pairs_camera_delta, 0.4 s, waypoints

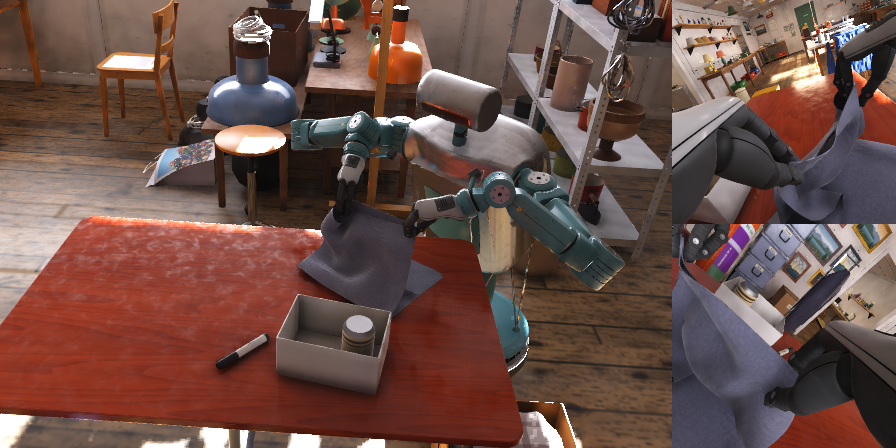R 26 -34 1553, -14 95 26, -31 21 -93, 0, tips 15 37 126, 21 51 126, 5 51 126. L 176 14 1447, -40 57 72, 90 10 42, 0, tips 14 -36 126, 20 -50 126, 5 -52 126. Camera 1684, 5 -85 -52

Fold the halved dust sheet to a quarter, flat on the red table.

R: position x=+11 y=-1 z=+0 rotation rx=-1.2 ry=+4.6 rz=+3.0 grip=+1 thumb thumb_x=+1 thumb_y=+18 thumb_z=-6 index index_x=-1 index_y=-13 index_z=-5 middle middle_x=+0 middle_y=-5 middle_z=-2 | L: position x=+13 y=+12 z=+0 rotation rx=-3.1 ry=+3.3 rz=+0.7 thumb thumb_x=+3 thumb_y=-22 thumb_z=-7 index index_x=+0 index_y=+11 index_z=-4 middle middle_x=+0 middle_y=+5 middle_z=-2
